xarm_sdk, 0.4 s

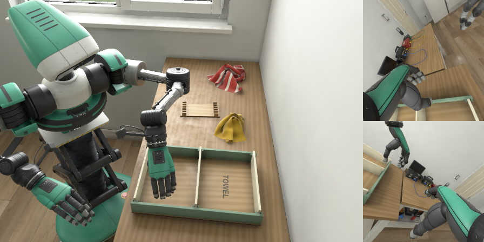R 540 -206 202, 36 15 -92, 85 36 39, 96, tips 15 -12 123, 21 106 124, 4 106 125, -13 107 122, -28 104 102. L 614 28 197, 0 0 -100, -88 48 0, 49, tips 15 -15 124, 21 -79 125, 4 -79 125, -13 -79 122, -27 -81 109. Base. Camera 1103 -286 975, -58 49 -66, 64 77 0
right.set_servo_cartesian([539.6, -206.1, 202.4, 157.1, -0.1, 113.0])
right.set_gripper_position(850)
right.move_thumb(15.0, -12.0, 123.1)
right.move_index(21.1, 105.7, 124.2)
right.move_middle(4.0, 106.3, 125.3)
right.move_ring(-12.5, 106.8, 121.6)
right.move_little(-28.2, 104.4, 102.2)
left.set_servo_cartesian([613.9, 27.6, 197.5, -179.9, 0.1, -118.4])
left.set_gripper_position(433)
left.move_thumb(14.6, -14.7, 124.2)
left.move_index(20.7, -78.8, 125.2)
left.move_middle(4.1, -78.5, 125.4)
left.move_ring(-12.7, -79.3, 122.0)
left.move_little(-27.4, -80.8, 109.1)
base.move(0.0, 0.0, 0.0)

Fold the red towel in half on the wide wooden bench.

right.set_servo_cartesian([539.2, -205.5, 202.8, 157.1, -0.1, 113.0])
right.move_thumb(14.9, -11.9, 123.1)
right.move_index(21.1, 105.6, 124.3)
right.move_middle(3.9, 106.2, 125.3)
right.move_ring(-12.6, 106.7, 121.6)
right.move_little(-28.2, 104.3, 102.2)
left.set_servo_cartesian([613.8, 28.1, 197.4, -179.9, 0.0, -118.4])
left.set_gripper_position(434)
left.move_thumb(14.6, -14.6, 124.2)
left.move_index(20.7, -78.9, 125.2)
left.move_ring(-12.7, -79.2, 122.0)
left.move_little(-27.4, -80.6, 109.1)
base.move(6.5, 16.7, 8.7)
